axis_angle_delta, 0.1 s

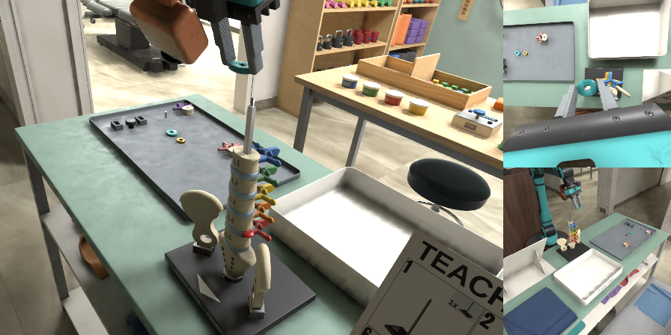R 646 -42 1132, 37 11 -92, 27 -96 -1, 37. Camera 337 -446 1268, 56 65 -52, 79 -60 10

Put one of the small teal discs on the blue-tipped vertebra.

position: -2.1 -4.9 0.2; rotation: -0.11 0.00 -0.99 6.5; gripper: 2.7
